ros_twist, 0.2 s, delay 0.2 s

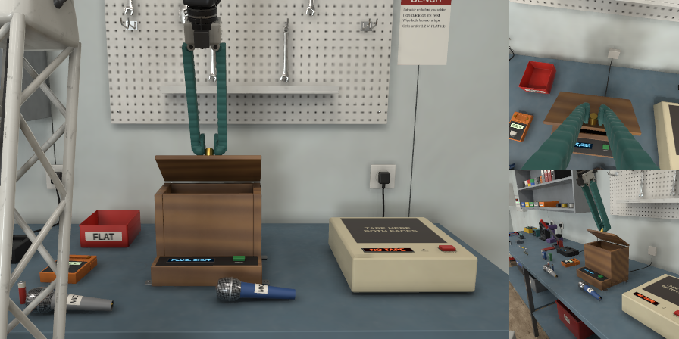R 720 436 320, 27 27 -92, 71 -71 0, 21. Camera -23 -449 471, 70 69 -18, 70 -71 0

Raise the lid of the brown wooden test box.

twist: {linear: {x: 0.103, y: 0.108, z: 0.046}, angular: {x: -0.14, y: 0.16, z: 0.00}}
gripper: {position: 0.016}
